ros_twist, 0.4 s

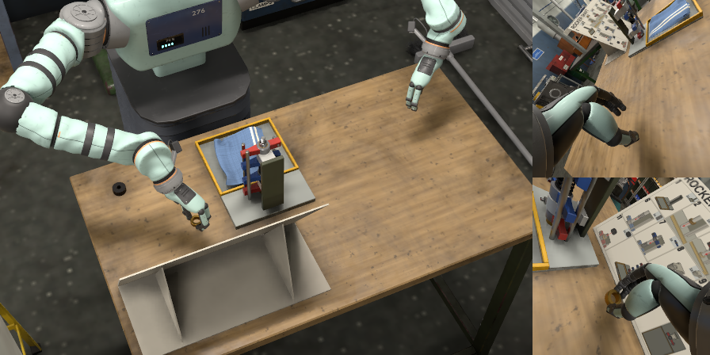R 519 -141 56, 0 0 -100, 86 50 0, 20, tips 12 21 105, 18 55 106, 3 53 105. L 433 459 103, 0 0 -100, -64 77 0, 40, tips 13 -13 104, 18 -65 105, 3 -66 105. Base. Camera 1533 -394 1549, -56 24 -79, 40 92 -1

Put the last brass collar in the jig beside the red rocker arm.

right_twist: {linear: {x: -0.033, y: 0.116, z: 0.202}, angular: {x: 0.02, y: 0.00, z: 0.00}}
right_gripper: {position: 0.006}
right_thumb: {thumb_x: 0.000, thumb_y: 0.002, thumb_z: 0.000}
right_index: {index_x: -0.002, index_y: -0.002, index_z: -0.003}
right_middle: {middle_x: 0.000, middle_y: 0.000, middle_z: 0.000}
left_twist: {linear: {x: 0.000, y: 0.000, z: 0.000}, angular: {x: 0.00, y: 0.00, z: 0.00}}
left_gripper: {position: 0.040}
left_thumb: {thumb_x: 0.000, thumb_y: 0.000, thumb_z: 0.000}
left_index: {index_x: 0.000, index_y: 0.000, index_z: 0.000}
left_middle: {middle_x: 0.000, middle_y: 0.000, middle_z: 0.000}
cmd_vel: {linear: {x: 0.000, y: 0.000}, angular: {z: 0.000}}
